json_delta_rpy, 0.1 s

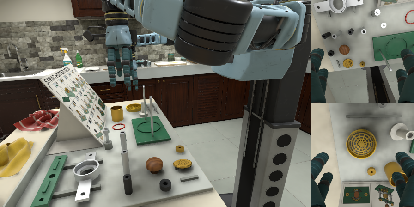R 484 -256 151, 0 0 -100, -17 99 0, 101, tips 19 -59 131, 19 59 132, -19 59 132, -19 -59 132. L 468 163 280, 0 0 -100, 0 -100 0, 112, tips 19 66 131, 19 -66 131, -19 -66 131, -19 66 131. Base. Camera 398 680 377, -3 -94 -34, -100 5 -4

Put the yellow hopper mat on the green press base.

{"right": {"position": {"x": -0.4, "y": 0.0, "z": -3.8}}}
